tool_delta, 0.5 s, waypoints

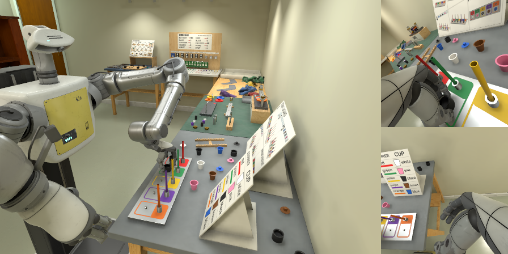R -207 357 352, -11 72 69, 77 50 -40, 47, tips 13 19 134, 25 82 136, 7 82 135, -10 43 71. L -93 548 807, 0 100 0, -68 0 -73, 25, tips 15 -29 134, 26 -69 135, 7 -71 135, -11 -47 60. Base. Camera 579, 1 40 92, 100 -1 0

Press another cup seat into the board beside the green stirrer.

R501501500500500500499t500500500i500500500m500500500r500500501 L501499494500498500486t497492498i499504499m500505498r500501500 B500499500
